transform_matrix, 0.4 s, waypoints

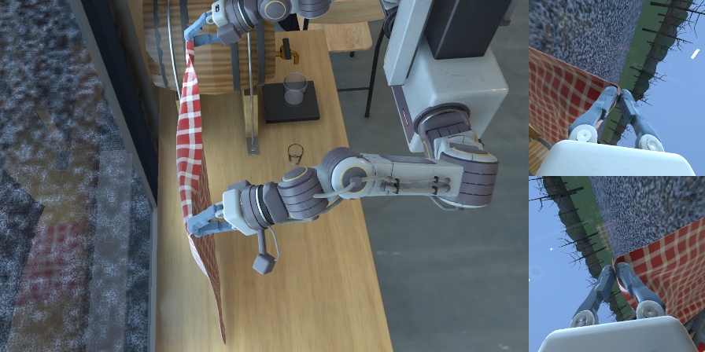R 544 6 655, 90 0 -44, -44 0 -90, 2. L 545 422 655, 90 0 -44, 44 0 90, 2. Base. Camera 477 789 1391, -5 -52 -85, -100 9 0
right matrix: 0.000 -0.443 0.896 0.544 -1.000 0.000 0.000 0.006 0.000 -0.896 -0.443 0.655; gripper: 0.002
left matrix: 0.001 0.439 0.899 0.545 1.000 -0.003 0.000 0.422 0.003 0.899 -0.439 0.655; gripper: 0.002
base: 0.000 0.000 0.000

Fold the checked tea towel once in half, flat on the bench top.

right matrix: 0.000 -0.443 0.897 0.544 -1.000 0.000 0.000 0.006 0.000 -0.897 -0.443 0.662; gripper: 0.000
left matrix: 0.001 0.438 0.899 0.545 1.000 -0.003 0.001 0.423 0.003 0.899 -0.438 0.662; gripper: 0.000
